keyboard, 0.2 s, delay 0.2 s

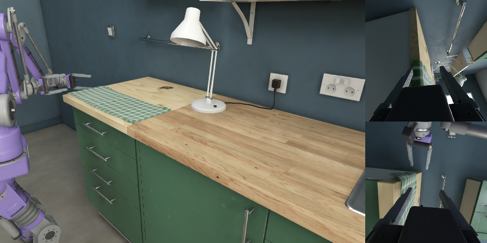R -650 372 1416, 62 4 78, 3 -100 3, 70. L -575 421 1603, 100 5 -4, 5 -99 -11, 70. Camera 445, 0 39 92, 100 0 0

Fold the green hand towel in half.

R> a2 f30 w2 L> f6 s1
